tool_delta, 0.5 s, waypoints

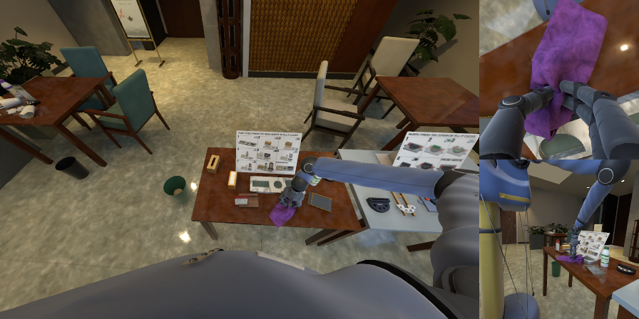R 292 948 371, 0 100 -1, -86 1 51, 8, tips 0 -18 177, 15 10 174, -15 14 175. Base. Camera 1741, 0 80 60, 100 0 0

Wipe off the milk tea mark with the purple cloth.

R485447506500500500492t500519493i500488495m500486494 B500500500
